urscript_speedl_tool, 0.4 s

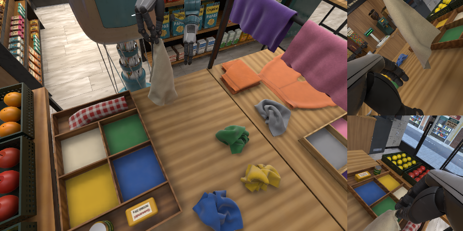R -43 272 440, 15 95 -28, -73 -9 -68, 0, tips 11 40 125, 21 48 125, 4 51 126. L 78 467 607, 0 96 -29, 0 29 96, 60, tips 15 -9 124, 21 -84 125, 4 -84 125. Base. Camera 1379, 3 85 53, 100 -4 0

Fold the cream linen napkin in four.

speedl(in_tool([0.000, 0.000, 0.000, 0.00, 0.00, 0.00]), a=5) # right
rq_move(255) # right
set_thumb([0.000, 0.000, 0.000]) # right
set_index([0.000, 0.000, 0.000]) # right
set_middle([0.000, 0.000, 0.000]) # right
speedl(in_tool([0.000, 0.000, 0.000, 0.00, 0.00, 0.00]), a=5) # left
rq_move(96) # left
set_thumb([0.000, 0.000, 0.000]) # left
set_index([0.000, 0.000, 0.000]) # left
set_middle([0.000, 0.000, 0.000]) # left
set_base([0.000, 0.000, 0.000])
